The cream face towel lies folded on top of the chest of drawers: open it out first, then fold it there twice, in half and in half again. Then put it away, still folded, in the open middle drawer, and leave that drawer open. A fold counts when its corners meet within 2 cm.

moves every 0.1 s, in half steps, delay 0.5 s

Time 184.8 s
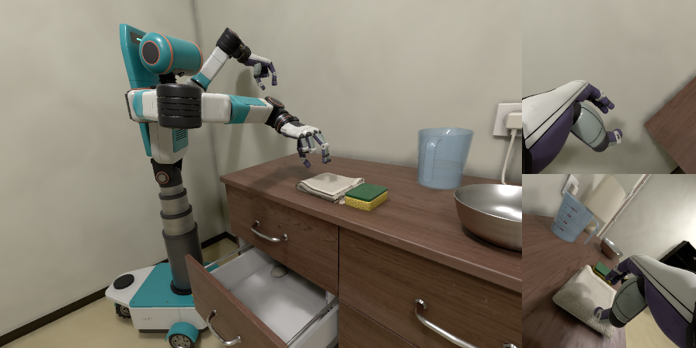C518 R537551429523594473559465428054t514513622i523582623m506582623r492532578l482532570e455505399 L510493528522597513417526451040t515480622i523425623m507425623r492468578l482468570e467442590

R506564499
R503538499500502500500
R497516501
R496504499t501501500i500501500m500498500
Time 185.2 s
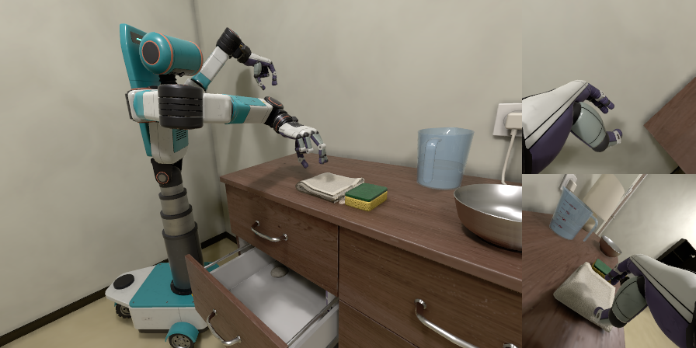C518 R536552430522594473558465426054t514513622i523582623m506582623r492532578l482532570e455505400 L510493528522597513417526451040t515480622i523425623m507425623r492468578l482468570e467441590

R499500497i500502500m500499500
R504500498t501505500i500499500m500497500r500499498l500500499
R505500496t501510499i500496500m500495499r500499496l501499497
R505500496l501499496
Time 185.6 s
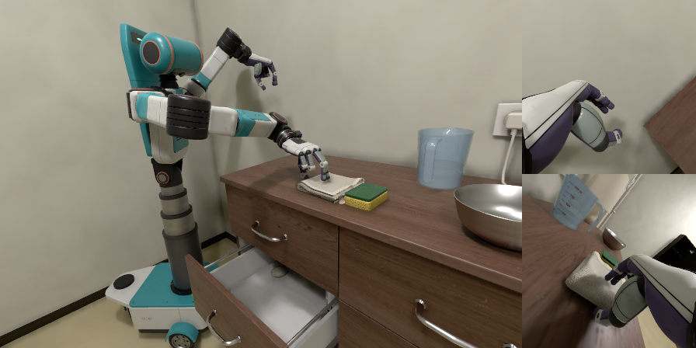C518 R537564429520594472556466424054t514513622i523582623m506582623r492532578l482532570e458511402 L510493527522597513417526451040t515480622i523425623m507425623r492468578l482468570e467441590

R503498495t500511498i500494500m500494499r500499496l502499496
R503498495t499495501i500501500m500498501r500500502l500501503
R502498494t499495501i500499500m500497501
R502500494t499498501i500496500m500496501
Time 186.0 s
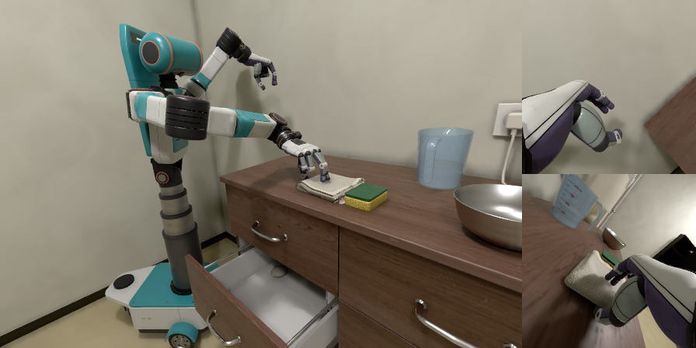C518 R537564429520594472556466425050t515516622i524582623m506580623r492532578l482532570e457511402 L510493528522597513417526451040t515480622i523425623m507425623r492468578l482468570e467442590

R502500494t500504500i500492500m500495500
R502498494t500506500i500493500m500494500
R503498495i500492500m500495500
R503498495t500505500i500492500m500495500
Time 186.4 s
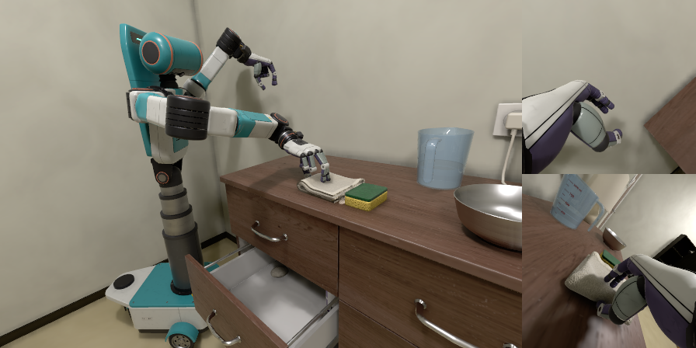C518 R538564428520594472556466425040t515522621i524579623m506575623r492531576l483531568e457511402 L510493528522597513417526451040t515480622i523425623m507425623r492468578l482468570e467442590

R503500495m500496500
R503500495t500505500i500494499m500495500
R503500495t500505500m500495500e502492501
R503498495t500506500i500495499m500495500
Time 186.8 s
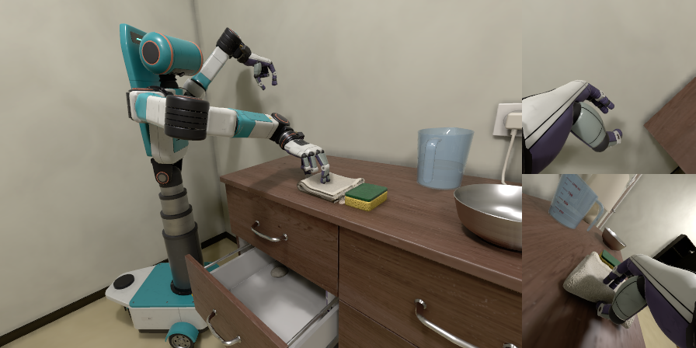C518 R539564426520594472556466425031t515524622i524571623m506568623r492531578l482532570e457511402 L510493528522597513417526451040t515480622i523425623m507425623r492468578l482468570e467441590

R502496497t500505500m500496500 L497498501
R502500497t500506500i500498500
R502502497t500506500
R499500497t500506499i500498500m500498499
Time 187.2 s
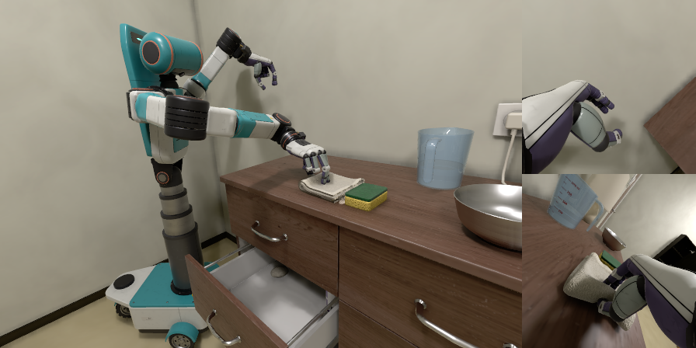C518 R540564425520594472556466425022t515527622i524564623m506564623r492531578l482532570e457511402 L510493528522597513417526451040t515480622i523425623m507425623r492468578l482468570e467441590

Rt500507499i500496499m500494499
Rt500507499i500495499m500493499
Rt500502499m500492499
Rm499497499
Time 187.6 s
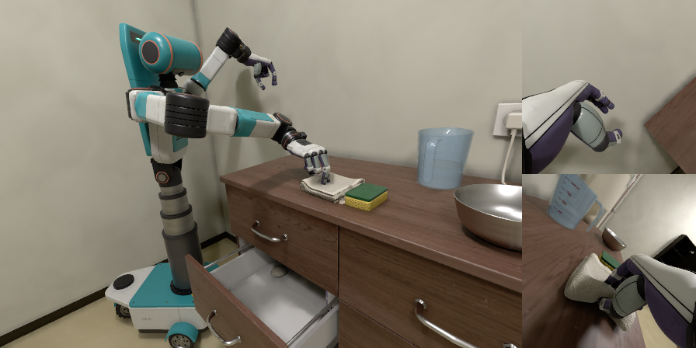C518 R541564425520594472556466425013t515532623i524560622m506560624r492531578l482532570e457510402 L510493528522597513417526451040t515480622i523425623m507425623r492468578l482468570e467441590

Ri499494498m499497498
hold
hold
Ri499503501
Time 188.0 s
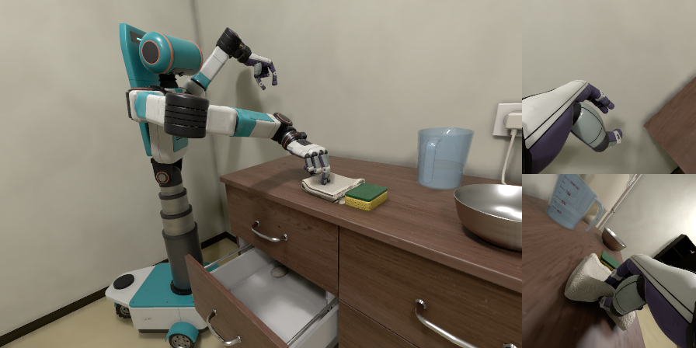C518 R541564424520594472556466424010t515534623i524559622m507558625r492531578l482532570e457510402 L510493528522597513417526451040t515480622i523425623m507425623r492468578l482468570e467441590

hold
hold
Rt500503499i500497499
Ri500496499
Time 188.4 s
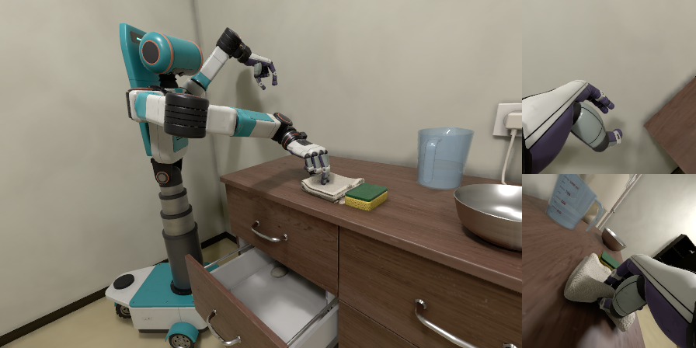C518 R541564424520594472556466424010t515532623i524557622m506557624r492531578l482532570e457510402 L510493527522597513417526451040t515480622i523425623m507425623r492468578l482468570e467441590

Ri500498499
Ri500501500
hold
Ri500501500
Rt500505499i500504501
R499500502t501510497i499501500m500494497r500500498l500500499
Rt501516494i499497499m500491496r500499496l501499496 L499500502
Rt502517494i499494499m499490496
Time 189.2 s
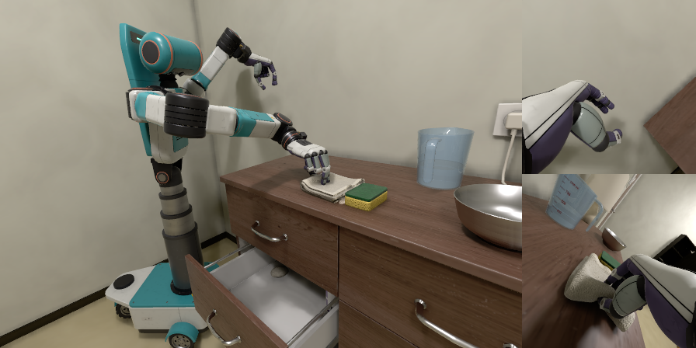C518 R541564424520594472556466424011t515532623i524559622m506557624r492531578l482532570e457510402 L510493528522597513417526451040t515480622i523425623m507425623r492468578l482468570e467441590

R500492500m499490496r500499496l502499496
R502478497r500499496l502500496
R505466493t502516494i499495499m499489495r500499496l501500496
R507456490t502517494r500499496l501499496
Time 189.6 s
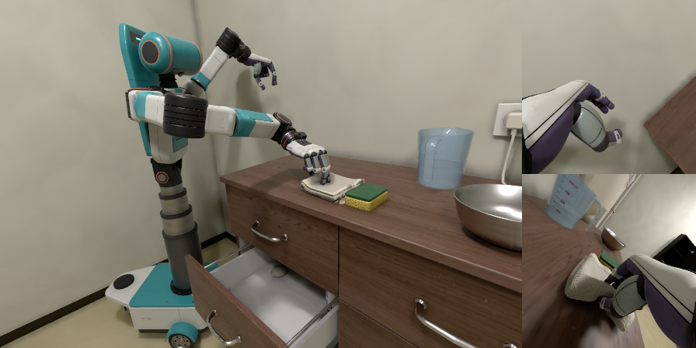C518 R540564424520594472556466424011t515534622i524562623m506557624r492531578l482532570e457510402 L510493527522597513417526451040t515480622i523425623m507425623r492468578l482468570e467441590

R505462489r500499496l500499496
Rr500499496l500500497
R499494497i500495499m499488496r500499496
Rr500500496l500501499
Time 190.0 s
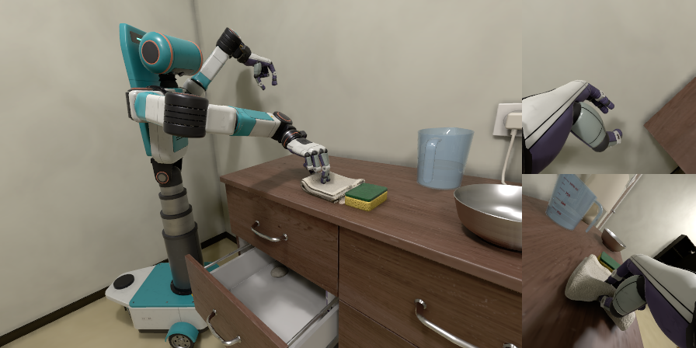C518 R541563424520594472556466425008t515536622i523559622m507557624r492530573l484531564e457510401 L510493528522597513417526451040t515480622i523425623m507425623r492468578l482468570e467441590

R500498500m500488495r500500496l500501499
R500498500t502518493i499495498m500488494
R505472493507498505500r500500497
R511436484518496510500
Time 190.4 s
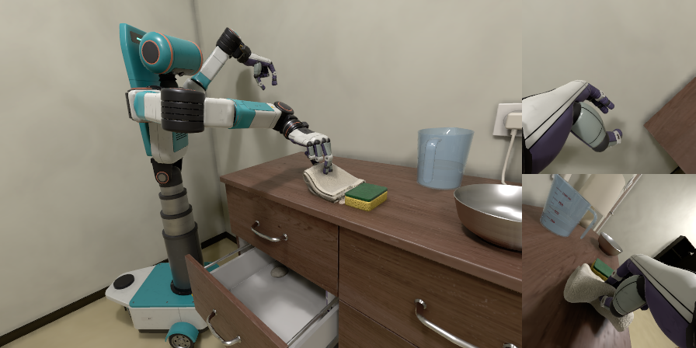C518 R542556422520594472556466425007t515536622i523559622m506557624r492529569l484530559e456507401 L510493527522597513417526451040t515480622i523425623m507425623r492468578l482468570e467441590

R513416477523494513500e485456487
R513412475524494514500
R492422465523490513500
R464436453520484509500i499495499 L500498500
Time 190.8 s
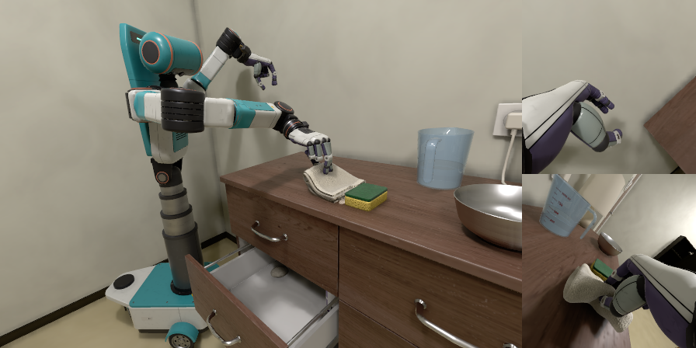C518 R542556422520594472556466425007t515535622i524559622m507556624r492528565l483531557e456507401 L510493527522597513417526451040t515480622i523425623m507425623r492468578l482468570e467441590

R436460441517480504500
R418484439512478501500
R411496439510478500500
R408496439510478500500
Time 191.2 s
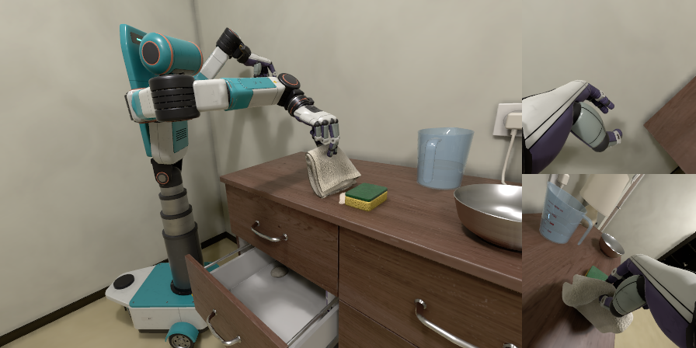C518 R545540418512598488561483423007t515535622i523559622m506556624r492528564l483531557e453499398 L510493527522597513417526451040t515480622i523425623m507425623r492468578l482468570e467442590

R410498440510478500500 L500500500
R411500439510478500500 L502500501
R414514441510478500500 L500498500e497492498
R421534446510478500500
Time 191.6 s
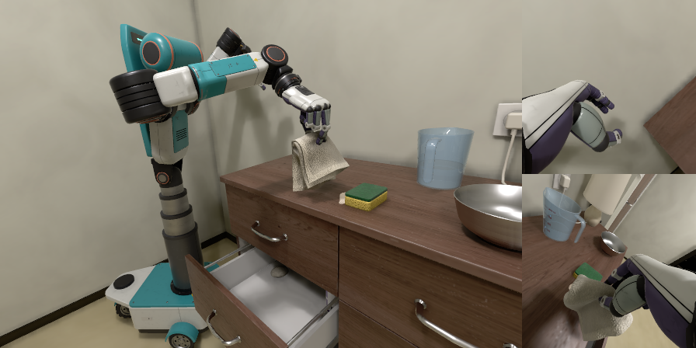C518 R532531407509600502572495431007t516535623i523558622m506555624r492528564l483531557e435498389 L510493527522597513417526451040t515480622i523425623m507425623r492468578l482468570e467442590

R441562459507484500500
R464588478506494499500 L499502502
R486600493e477508501
R494604498503500499500e494510498
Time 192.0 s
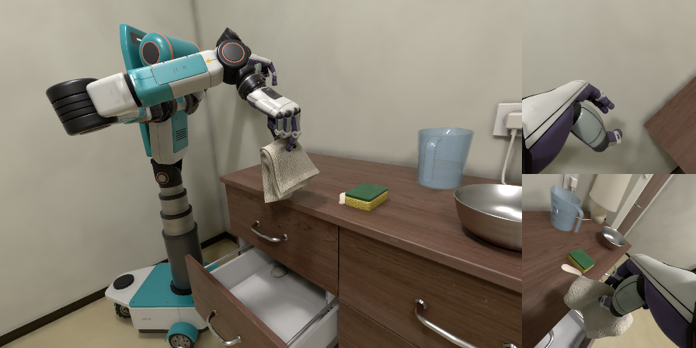C518 R512531394509599510583499444007t516535623i523558622m506555624r492528564l483531557e408501383 L510493528522597513417526451040t515480622i523425623m507425623r492468578l482468570e467442590

R498606499503500499500
R498606499503500499500
R497606501504500498500
R499606502
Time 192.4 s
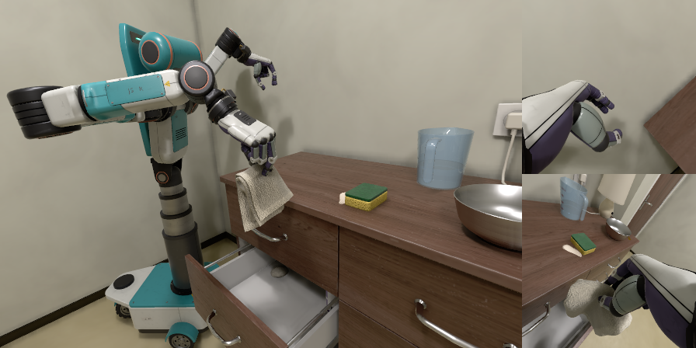C518 R499541386508598516589501454006t516535623i523558622m506555624r492528564l483531557e391502384 L510493527522597513417526451040t515480622i523425623m507425623r492468578l482468570e467441590

R499606502503500499500
R499604502503500499500
R500604500502502497500
R502604501
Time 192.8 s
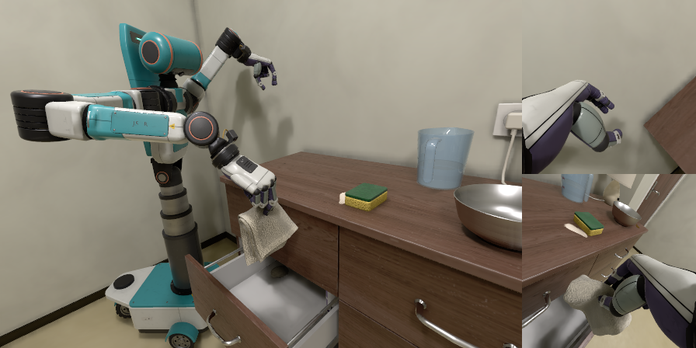C518 R498567385508598519589501454006t516535623i523558622m506555624r492528564l483531557e391503384 L510493528522597513417526451040t515480622i523425623m507425623r492468578l482468570e467441590

R505600506501500498500
R509592508
R512586511
R517582514
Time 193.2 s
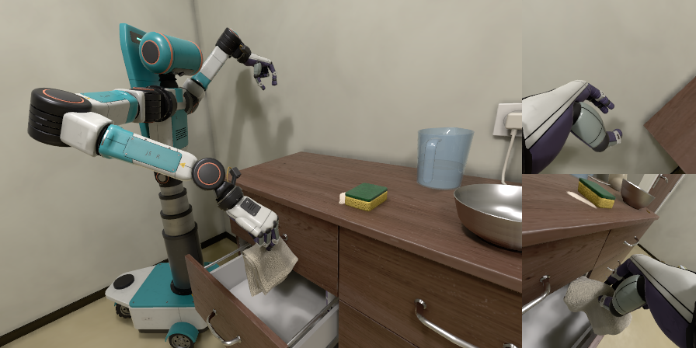C518 R498591386509597522589502455006t516535623i523558622m506555624r492528564l483531557e399505383 L510493528522597513417526451040t515480622i523425623m507425623r492468578l482468570e467441590

R518582517
R516584516
R517584514
R519582515500500500500
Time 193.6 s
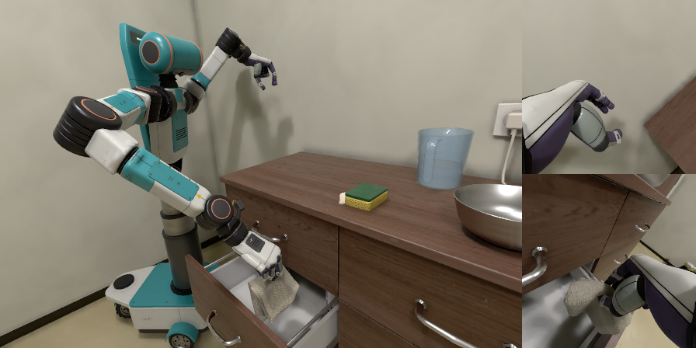C518 R499614387510597523589501454006t516535623i523558622m506555624r492528564l483531557e412512384 L510493528522597513417526451040t515480622i523425623m507425623r492468578l482468570e467441590

R510578517498500503500
R501572520497500508500e535548534
R491560523494500513500e541526528
R485548526491500516500
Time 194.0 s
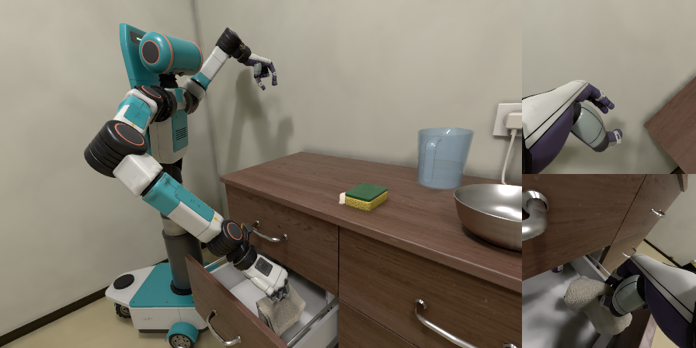C518 R503633390510597523589501454006t516535623i523558622m506555624r492528564l483531557e421526388 L510493528522597513417526451040t515480622i523425623m507425623r492468578l482468570e467441590

R479544527491498520500
R475542526491498520500
R475538526490498518500
R472536530490500515500
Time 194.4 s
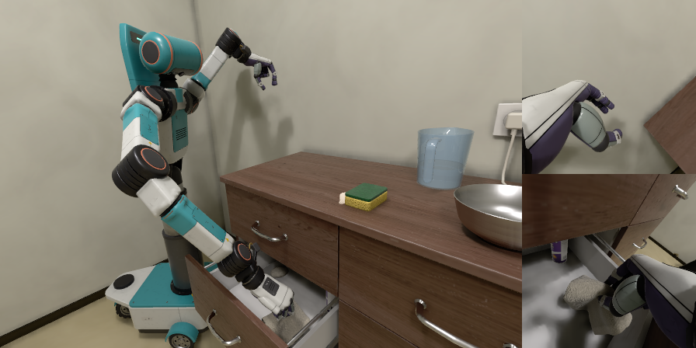C518 R505649393508597522589503454006t516535623i523558622m506555624r492528564l483531557e428540396 L510493528522597513417526451040t515480622i523425623m507425623r492468578l482468570e467441590

R471530531490500508500
R472528534489500502500 L500498500
R473526535487502498500e490524510
R472522537488502496500e492524512 L499498502
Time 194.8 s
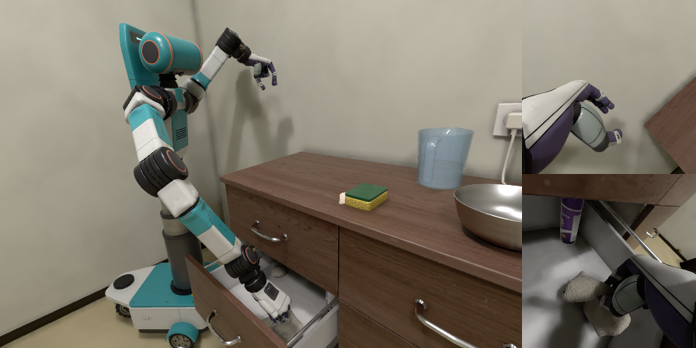C518 R500661400494598516588513455006t516535623i523558622m506555623r492528564l483531557e438543401 L510493528522597513417526451040t515480622i523425623m507425623r492468578l482468570e467441590

R472520537488500496500
R472520534488502496500
R479516524492502497500 L500500500
R490506510
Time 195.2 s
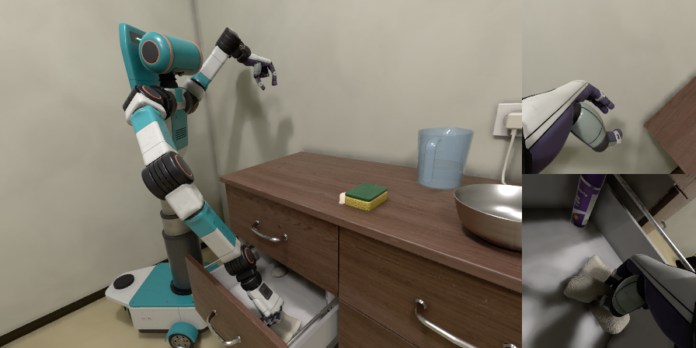C518 R494669406487599508587515453006t516535623i523558622m506555623r492528564l483531557e438547404 L510493527522597513417526451040t515480622i523425623m507425623r492468578l482468570e467441590

hold
hold
hold
hold
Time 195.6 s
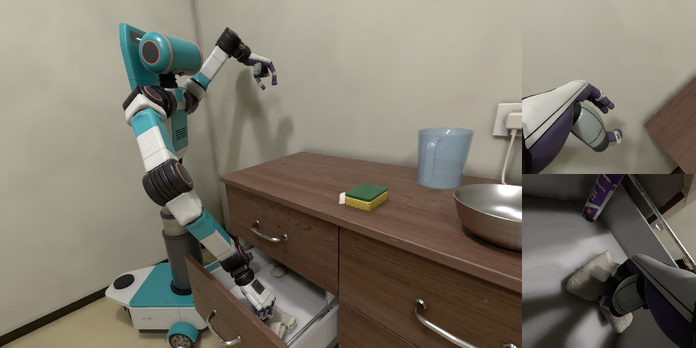C518 R489673413490599500587509452006t516535623i523558622m506555624r492528564l483531557e437552407 L510493528522597513417526451040t515480622i523425623m507425623r492468578l482468570e467441590

hold
R497500498
hold
hold
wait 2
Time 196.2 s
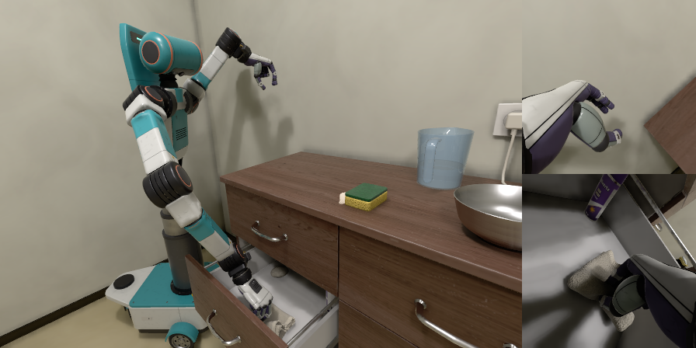C518 R487675415491600498587507451006t516535623i523558622m506555624r492528564l483531557e436553407 L510493528522597513417526451040t515480622i523425623m507425623r492468578l482468570e467441590

R500496500t501516494i500496499m500491496r499501500
R500490500501498503500t500511496i500498499m500495497r499501504l501500505
R495470497509494508500t499501499i500503501m500505499r499501506l500500510
R490446493516490516500t498493499i500508501m499511499r499502511l500500508
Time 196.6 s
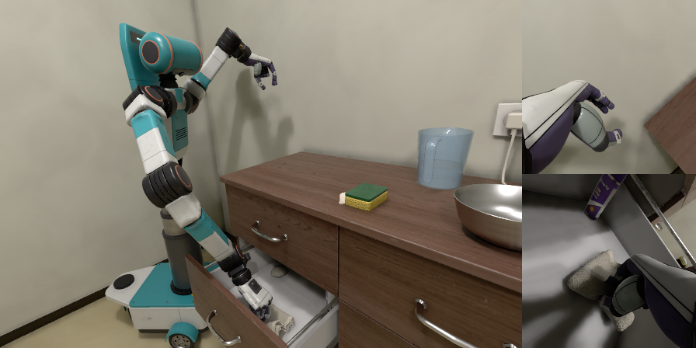C518 R487675414491600498587507451006t516535623i523558622m506555624r492528564l483531557e436553407 L510493528522597513417526451040t515480622i523425623m507425623r492468578l482468570e467441590

R484434489513482516500t498488499i500512501m499515499 L500500500
R476434486508474513500t499485499i500515500m500517499r500501504l500500502e492426455 L501500498
R472432481500470510500t500487500i500512500m500513500r500501502l500500502
R475428480497468508500t500493500i500507499m500506500l499501505
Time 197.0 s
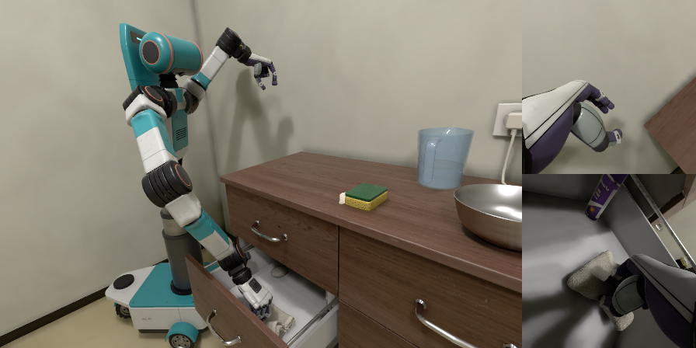C518 R486673415489599499587509452007t517535623i523559622m507556624r492529567l483531559e436552407 L510493528522597513417526451040t515480622i523425623m507425623r492468578l482468570e467441590

R477418484501480506500i500502499
R483406486506496502500
R488398489510504500500
R492396494513508499500
